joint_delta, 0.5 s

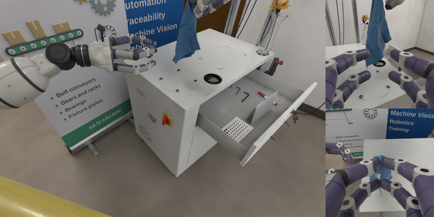R joints 142 6 -138 77 -11 35 -116, 864 99 1226, 41 58 -71, 82 -57 0, 0, tips 30 -8 235, 29 16 235, -29 11 236, -29 -8 236. L joints 40 62 -36 110 -57 30 -139, 784 273 1051, 52 -85 -9, -85 -53 0, 45, tips 30 36 235, 29 -35 234, -29 -35 235, -29 35 234. Torso joints 536. Camera 149 23 1402, 67 20 -71, 29 -96 0

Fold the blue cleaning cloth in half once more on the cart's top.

R500500500500500500500501t500516492i500477490m500477489r500524488 L500500500500500500500501i500500500m500500500r500500501
